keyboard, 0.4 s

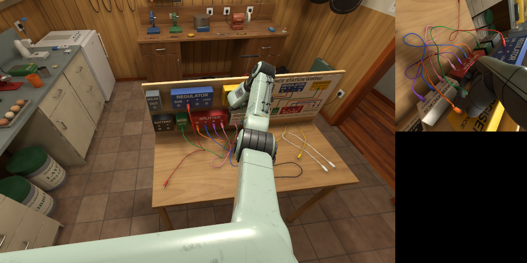R 225 596 712, 33 79 51, -90 43 -9, 0, tips 23 42 129, 25 68 131, 8 54 77, -13 51 68. Base. Head 83 48. Camera 847, 0 74 67, 100 0 0

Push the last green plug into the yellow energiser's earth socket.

> a2 r4 s3 thumb -1 2 -2 index 0 -2 -2 middle 0 0 -1 ring 0 1 -1
